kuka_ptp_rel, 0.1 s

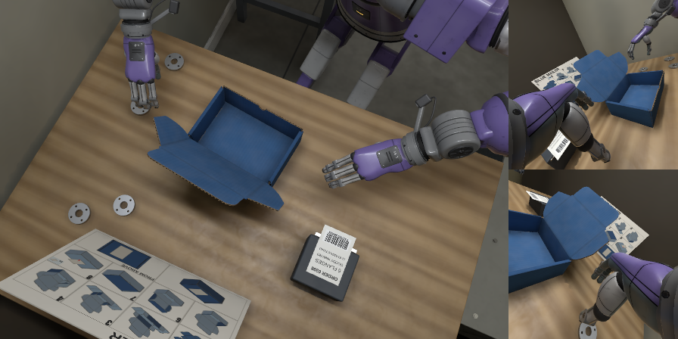R joints 57 64 -15 113 78 -69 -7, 507 -272 930, 8 6 -99, 80 59 11, 66, tips 15 6 124, 21 88 125, 4 88 125, -13 88 122. L joints 47 105 -27 142 81 -21 26, 397 201 965, 12 -29 -95, -84 49 -25, 89, tips 15 5 124, 21 -99 125, 4 -99 125, -13 -99 122. Torso joints 370. Base. Camera 724 207 1792, -23 -19 -96, -61 79 -1

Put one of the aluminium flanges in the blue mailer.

R: PTP_REL {A1 -1.48, A2 0.77, A3 0.84, A4 0.30, A5 -2.23, A6 1.11, A7 3.54}
R: GRIP(68.5)
L: GRIP(89.1)
